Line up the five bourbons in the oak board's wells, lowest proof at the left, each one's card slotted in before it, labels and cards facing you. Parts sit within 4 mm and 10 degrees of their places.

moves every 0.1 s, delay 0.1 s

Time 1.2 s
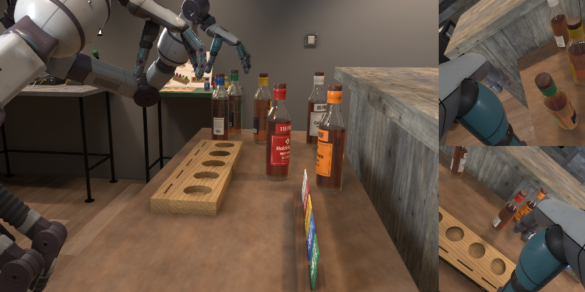C515 R470515488500600500600500499119t521487652i530630654m506630655e392526409 L507524633500600500400500501119t521514652i530370654m506370654e419549686

hold
R501500498
R502501495e494494495
R503502490500501500500e487488490
R505503484500502500500
R507503477500503500500e482493489
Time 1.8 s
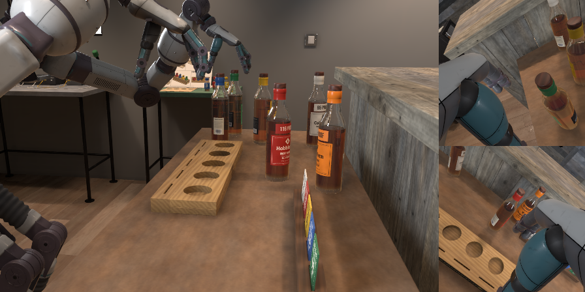C515 R471516485500600500600500498119t521487652i530630654m506630655e390524407 L507524633500600500400500501119t521514652i530370654m506370654e419550686

R509505472500503500500
R510505468500503499500
R510507465500504499500
R510507462500504500500
R511507461500504500500
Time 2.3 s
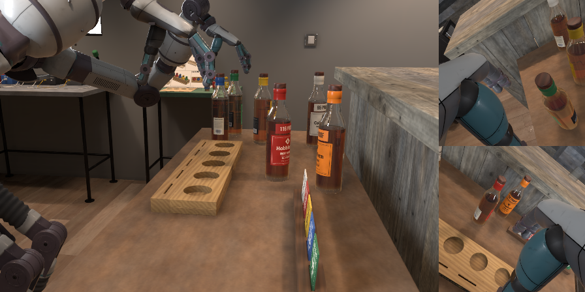C515 R475519469500600500600500492119t521487652i530630654m506630655e379521402 L507524633500600500400500501119t521514652i530370654m506370654e419549686

R511507463500504500500
R510506466500504499500
R509505471500503499500
R507503476500503499500
R505503483
